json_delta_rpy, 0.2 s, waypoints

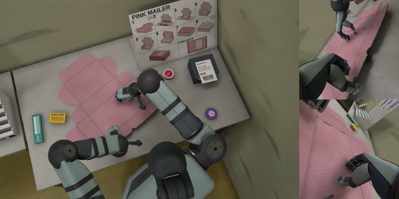R 493 -158 815, 0 -1 -100, 71 71 -1, 33, tips 13 16 104, 18 62 105, 3 62 105, -10 63 102. L 371 -21 835, -5 2 -100, -94 33 6, 8, tips 15 -11 94, 17 -26 70, 5 -36 62, -8 -34 56. Base. Camera 75 55 2143, 24 -22 -95, -66 -75 0

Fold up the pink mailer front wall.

{"right": {"position": {"x": -4.0, "y": -2.1, "z": -10.6}, "rotation": {"roll": -0.6, "pitch": 1.1, "yaw": -0.2}, "grip": 0.43, "thumb": {"thumb_x": -0.1, "thumb_y": 0.3, "thumb_z": 0.5}, "index": {"index_x": 0.9, "index_y": 3.0, "index_z": 0.9}, "middle": {"middle_x": -0.6, "middle_y": 0.7, "middle_z": 1.0}, "ring": {"ring_x": 0.0, "ring_y": -0.1, "ring_z": 0.0}}, "left": {"position": {"x": 15.4, "y": -0.4, "z": 14.2}, "rotation": {"roll": -0.2, "pitch": -0.2, "yaw": -0.2}, "grip": 0.08, "thumb": {"thumb_x": -0.4, "thumb_y": -2.8, "thumb_z": -2.0}, "index": {"index_x": 0.0, "index_y": 0.1, "index_z": -0.1}, "middle": {"middle_x": 0.0, "middle_y": 0.1, "middle_z": 0.0}, "ring": {"ring_x": 0.0, "ring_y": 0.0, "ring_z": 0.3}}, "base": {"forward": -0.2, "left": 0.3, "turn_left": 0.0}}
